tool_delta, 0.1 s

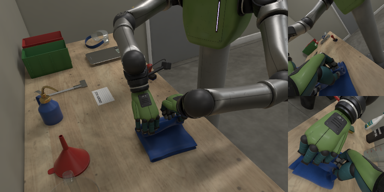R -25 516 552, -7 98 20, 32 21 -93, 5, tips 15 41 123, 20 61 125, 4 61 125, -12 56 121, -28 57 109. L 72 517 580, -7 98 20, 31 21 -93, 5, tips 16 -41 123, 21 -61 125, 4 -60 125, -13 -57 122, -27 -58 109. Camera 1476, -5 58 81, 100 9 0

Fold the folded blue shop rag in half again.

R500501501500500500495t502514494i500490496m500495498r500500500l500500500 L500501500500500500495t501486494i500510496m500505498r500500500l500500500
